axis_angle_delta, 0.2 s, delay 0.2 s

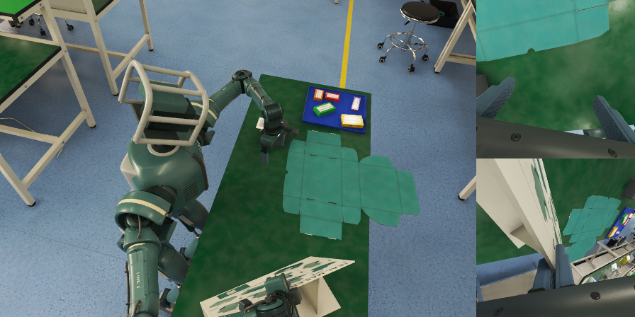R 487 -287 287, 13 64 -76, -54 69 49, 3. L 349 283 182, 14 0 -99, -33 -94 -4, 110. Base. Camera 425 -661 1215, -15 64 -76, 97 26 3

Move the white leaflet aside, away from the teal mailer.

right position: 0.9 -2.6 -3.9; rotation: 0.04 0.05 -1.00 7.5; gripper: 0.0
left position: 0.0 0.0 0.0
base: 0.0 0.0 0.0
